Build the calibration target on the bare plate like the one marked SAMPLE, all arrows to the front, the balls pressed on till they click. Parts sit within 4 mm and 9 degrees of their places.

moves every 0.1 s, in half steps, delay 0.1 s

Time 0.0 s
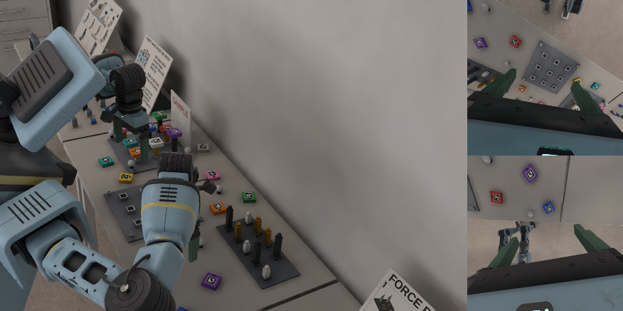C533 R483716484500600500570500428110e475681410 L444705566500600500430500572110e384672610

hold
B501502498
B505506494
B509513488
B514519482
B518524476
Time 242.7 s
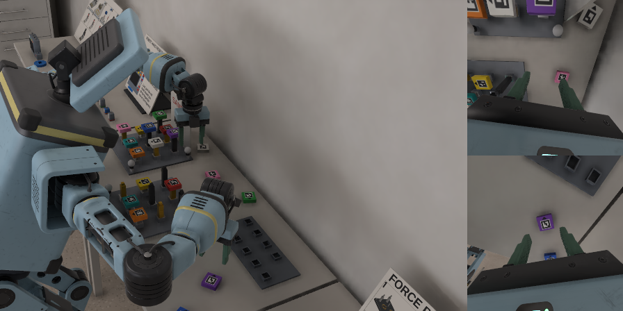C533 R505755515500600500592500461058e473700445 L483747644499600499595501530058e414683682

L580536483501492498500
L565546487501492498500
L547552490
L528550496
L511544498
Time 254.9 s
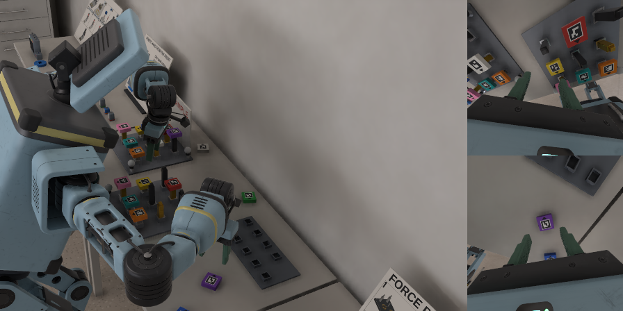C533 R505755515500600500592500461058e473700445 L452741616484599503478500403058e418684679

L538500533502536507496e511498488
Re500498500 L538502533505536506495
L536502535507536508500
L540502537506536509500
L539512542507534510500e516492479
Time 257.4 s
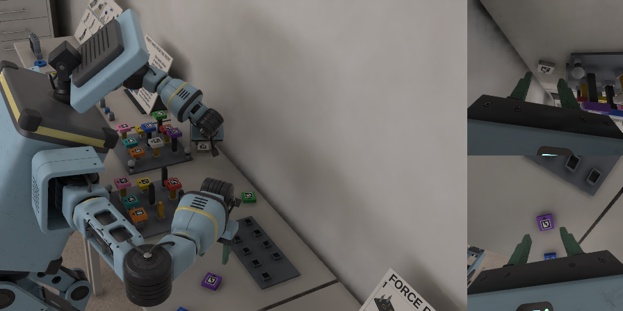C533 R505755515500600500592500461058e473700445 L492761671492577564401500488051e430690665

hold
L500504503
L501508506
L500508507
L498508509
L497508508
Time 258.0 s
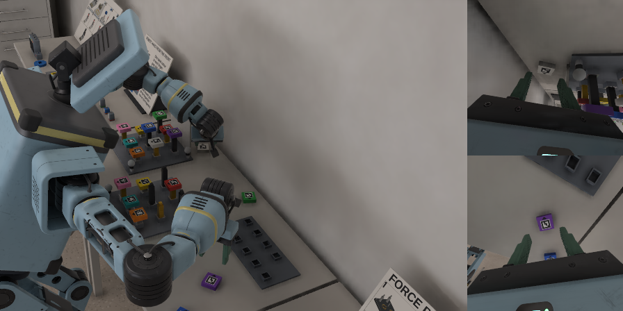C533 R505755515500600500592500461058e473700445 L492763672492577563401500488051e430691665

L498508506
L500508507
L500510507
L500510507
L500508507
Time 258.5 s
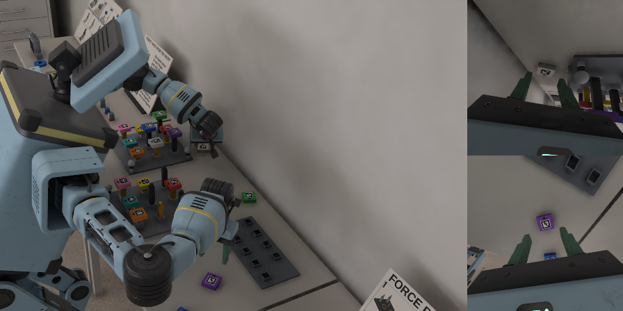C533 R505755515500600500592500461058e473700445 L491765674492577564401500488051e430692666

L500508507
L498510506
L497510508
L498508509
L500508507
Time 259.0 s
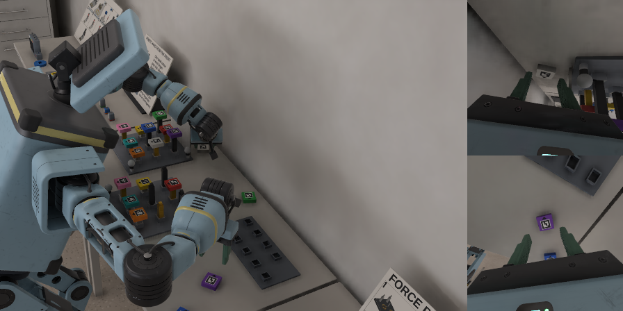C533 R505755515500600500592500461058e473700445 L491768677492577564401500488051e430694667

L501508506
L500508507
L498508506
L498510506
L500510507
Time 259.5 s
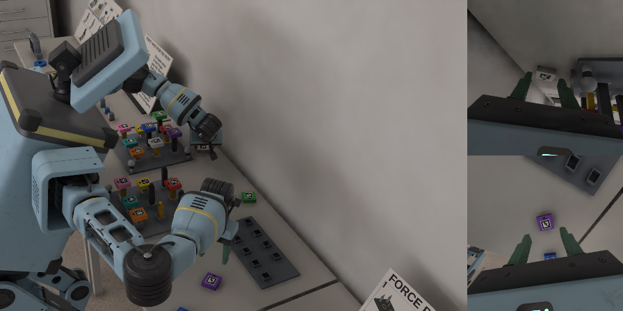C533 R505755515500600500592500461058e473700445 L491770678492577563401500488051e429695667

L500508507
L500504503501500498500
L500500500
hold
hold
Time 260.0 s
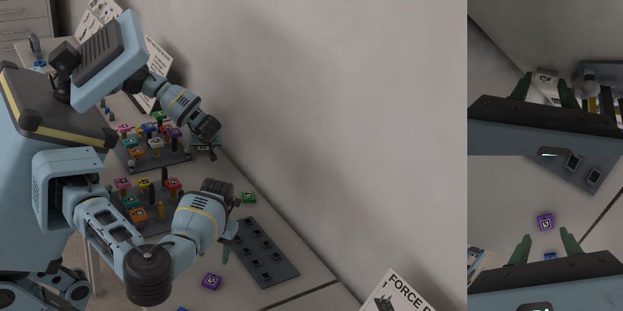C533 R505755515500600500592500461058e473700445 L491771679493577564401501488051e429696668

L499502502
L499504504
L498508506
L498510506
L500510507
L498508509
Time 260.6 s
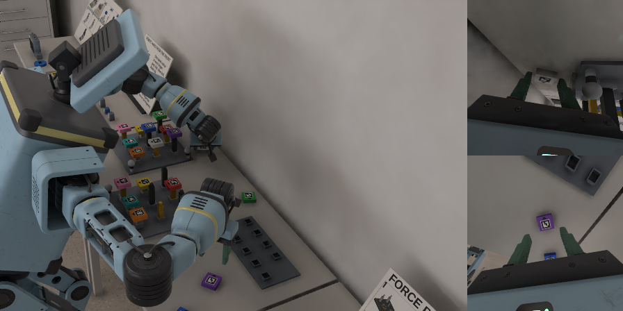C533 R505755515500600500592500461058e473700445 L490773680493577564401501488051e429697668

L497508508500502503500
L498508506
L498510506500500500500
L499506504
hold
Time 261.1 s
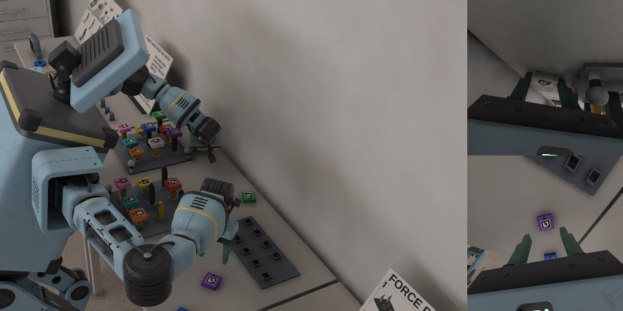C533 R505755515500600500592500461058e473700445 L490775682492576564401500488051e429698668

hold
L500500500500500500494
hold
L500500500500500500494
hold
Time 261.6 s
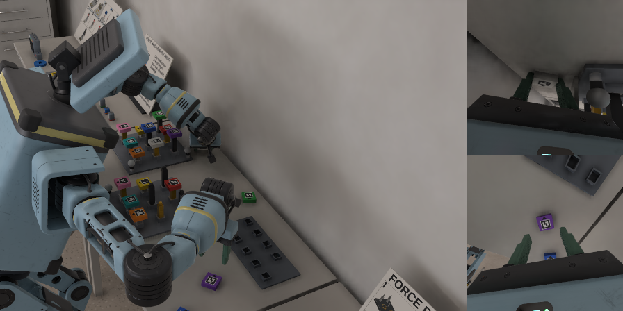C533 R505755515500600500592500461058e473700445 L490776683492576564401500488044e428699669

hold
hold
L500500500500500500494
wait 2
L501494496
L501486488
L504474478
L504464468
L504454461
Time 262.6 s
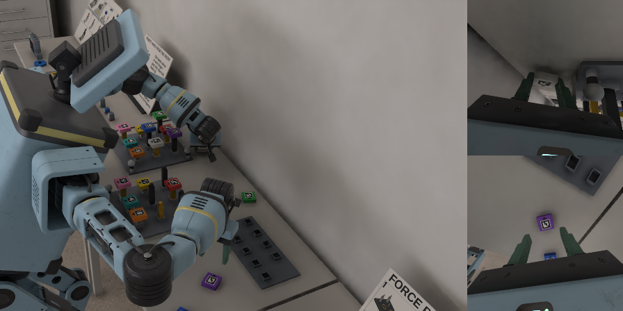C533 R505755515500600500592500461058e473700445 L490772680492576564401500488043e429697668

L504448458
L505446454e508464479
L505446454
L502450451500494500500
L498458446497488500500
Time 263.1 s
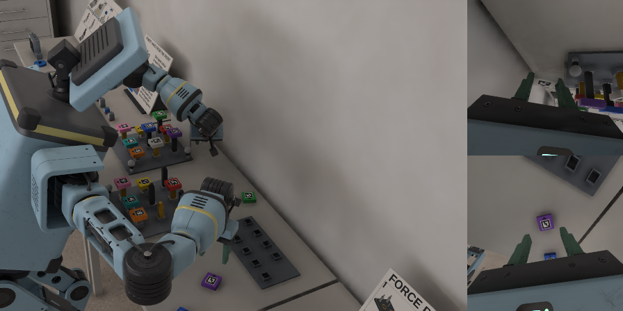C533 R505755515500600500592500461058e473699445 L492758668493576564401500488043e431688664

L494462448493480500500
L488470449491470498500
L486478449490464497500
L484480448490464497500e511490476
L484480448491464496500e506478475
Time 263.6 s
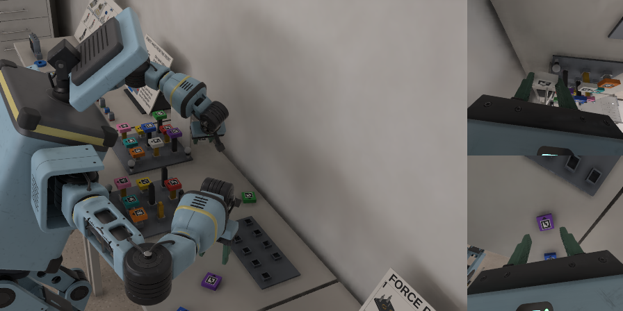C533 R505755515500600500592500461058e473699445 L489749654480581556406500467043e434685657

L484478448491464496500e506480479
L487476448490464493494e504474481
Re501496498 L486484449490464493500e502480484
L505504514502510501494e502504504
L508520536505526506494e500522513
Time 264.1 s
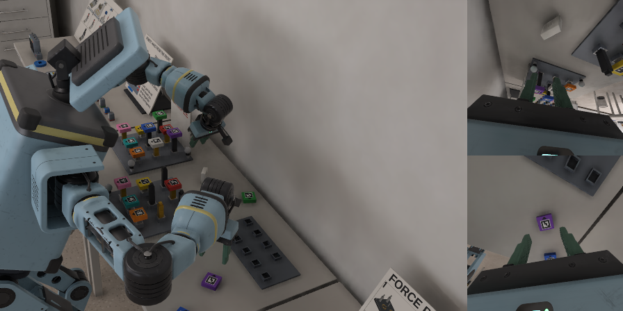C533 R505755515500600500592500461058e472699445 L485743639469586539423501437031e435679651

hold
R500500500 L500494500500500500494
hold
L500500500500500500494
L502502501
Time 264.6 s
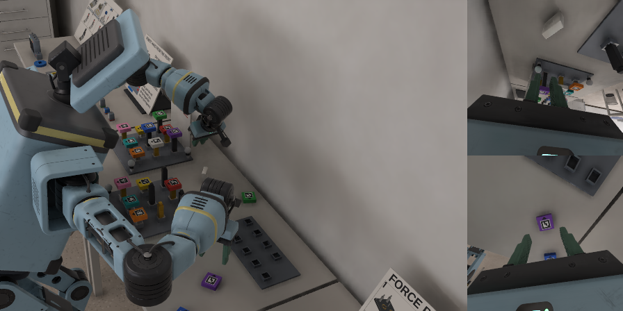C533 R505755515500600500592500461058e473700445 L486745644471585545416500446019e435681653

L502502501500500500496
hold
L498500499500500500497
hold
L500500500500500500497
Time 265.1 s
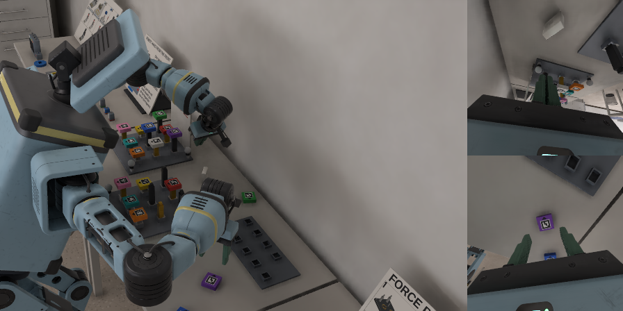C533 R505755515500600500592500461058e473700445 L486745644471585545416500446002e435681653

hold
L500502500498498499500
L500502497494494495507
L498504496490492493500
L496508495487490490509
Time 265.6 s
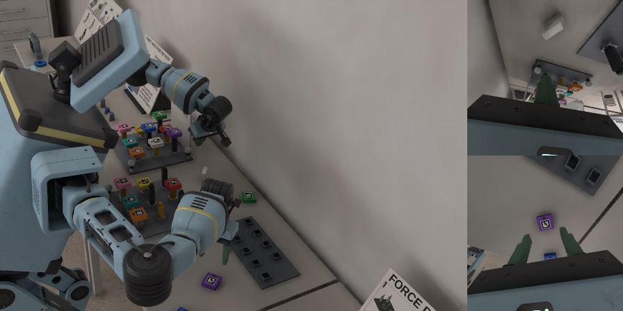C533 R505755515500600500592500461058e473700445 L486745644472587541418500443004e434681655

L496510492482486487500
L499510492479482484505
L497512490479482482500
L497512490477482480505
L499512492478480479500
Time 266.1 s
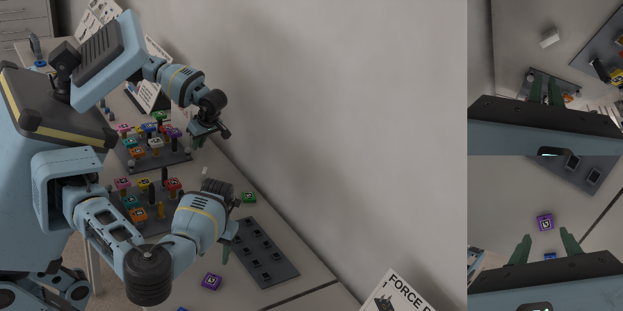C533 R505755515500600500592500461058e473700445 L486748641479595524426500433013e430682663

L499512492480480477505
L499510492481480478500
L499510492481480478505
L499510492481482476500
L500508493482482474505
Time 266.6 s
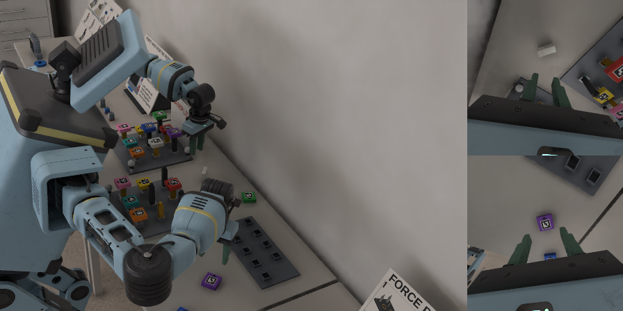C533 R505755515500600500592500461058e473700445 L485751639497600503440501420028e421684676

L500508493484480475500
L500510493485480476505
L501508496486480475500
L501508496486480472505e462506531
L501506496488482473500
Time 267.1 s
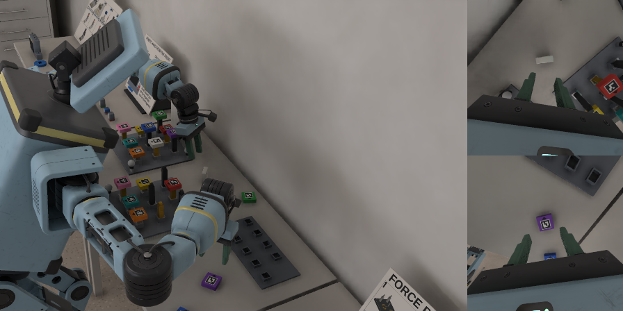C533 R505755515500600500592500461058e473700445 L485753637522597490456501410038e411687686

L501506496490482473505
L502508497489480472500
L502508497489480472505
L504508498492480471500
L504508498494480471505
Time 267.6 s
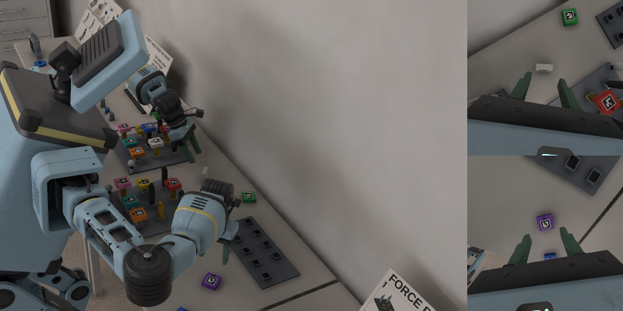C533 R505755515500600500592500461058e473700445 L486755636549586487474500404053e402691693

L504506498494482471500
L506512499496484475500
L507528498498488483500
L508540496499494492500e505536496
L511544498501498496500e509528492
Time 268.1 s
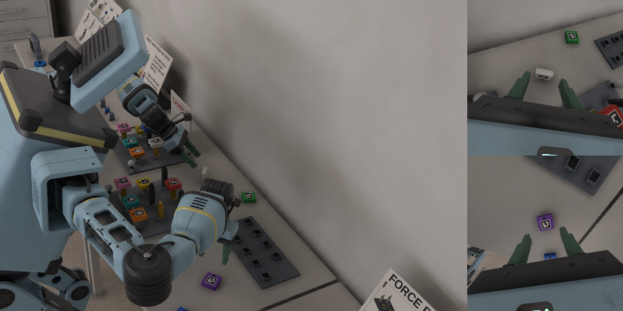C533 R505755515500600500592500461058e473700445 L487759636569572493489500401058e398702695

L511536498500500497505
L508526499
L506514499500500500497
L503504500
hold
